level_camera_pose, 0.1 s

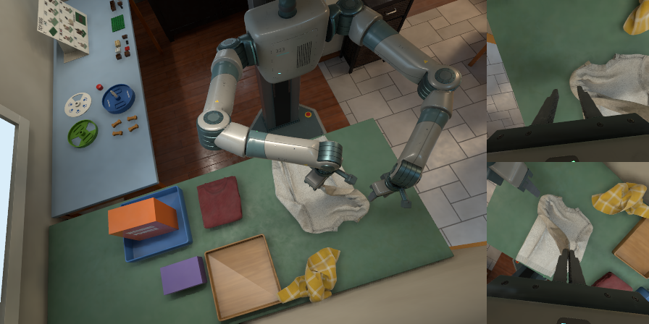R 125 971 298, 0 100 0, -73 0 -69, 5. L 370 1132 283, -4 100 -2, -97 -5 -26, 48. Base. Camera 1244, -15 91 38, 99 16 0
R531743324500600500427500431005 L593783321496600498403495474048 B500500500

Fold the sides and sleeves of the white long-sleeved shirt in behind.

R531743324500600500427500431006 L590790322491600497405491472039
